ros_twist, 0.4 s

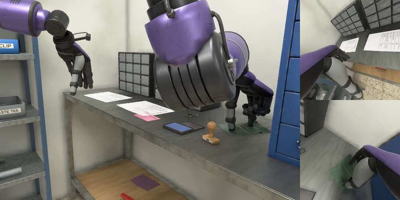R 607 -784 907, 0 0 -100, 58 -81 0, 56, tips 26 25 218, 27 139 219, 11 76 130, -17 71 115, -37 69 104. L 764 -25 1008, 0 0 -100, -100 0 0, 168, tips 26 19 216, 37 -182 218, 7 -183 219, -22 -184 213, -49 -181 180. Camera -349 -502 1207, 97 11 -22, 11 -99 1

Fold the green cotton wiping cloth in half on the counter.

right_twist: {linear: {x: -0.005, y: 0.001, z: 0.041}, angular: {x: 0.00, y: 0.00, z: 0.00}}
right_gripper: {position: 0.060}
right_thumb: {thumb_x: -0.002, thumb_y: -0.004, thumb_z: -0.002}
right_index: {index_x: -0.002, index_y: 0.000, index_z: -0.002}
right_middle: {middle_x: 0.000, middle_y: 0.000, middle_z: 0.000}
right_ring: {ring_x: 0.000, ring_y: 0.000, ring_z: 0.000}
right_little: {little_x: 0.000, little_y: 0.000, little_z: 0.000}
left_twist: {linear: {x: 0.000, y: 0.000, z: 0.000}, angular: {x: 0.00, y: 0.00, z: 0.00}}
left_gripper: {position: 0.168}
left_thumb: {thumb_x: 0.000, thumb_y: 0.000, thumb_z: 0.000}
left_index: {index_x: 0.000, index_y: 0.000, index_z: 0.000}
left_middle: {middle_x: 0.000, middle_y: 0.000, middle_z: 0.000}
left_ring: {ring_x: 0.000, ring_y: 0.000, ring_z: 0.000}
left_little: {little_x: 0.000, little_y: 0.000, little_z: 0.000}
